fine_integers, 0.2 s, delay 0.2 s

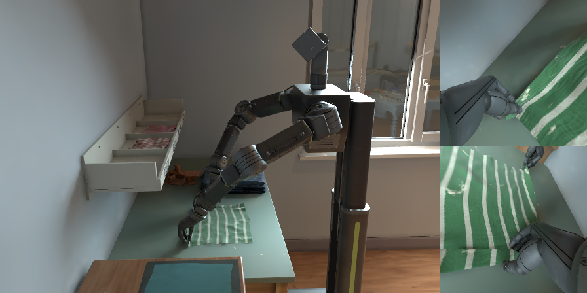R 472 -182 23, -22 -17 -96, 63 72 -28, 30, tips 13 18 105, 17 60 105, 3 61 106, -11 61 102, -23 63 92. L 584 144 26, -5 1 -100, -99 10 5, 0, tips 13 -34 106, 14 -44 106, 4 -42 106, -11 -39 103, -24 -40 92. Base. Camera 425 1528 867, 1 -95 -31, -100 -1 -2
47174,-18156,2263,-10522,-27805,3655,2999,1271,1819,10451,1720,6042,10547,332,6114,10581,-1065,6074,10236,-2320,6250,9158,58432,14404,2642,20846,-23066,-576,0,1339,-3391,10578,1382,-4390,10568,364,-4239,10579,-1050,-3875,10254,-2356,-4010,9190,0,0,0

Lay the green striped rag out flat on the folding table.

47197,-18244,2249,-10529,-27805,3668,2985,1264,1787,10454,1722,6027,10545,332,6058,10530,-1110,6150,10299,-2314,6256,9156,58590,14786,2710,20843,-23061,-572,0,1389,-4141,10128,1682,-4190,10418,364,-4639,10479,-1100,-4625,10304,-2456,-4760,9290,11,-2,-1
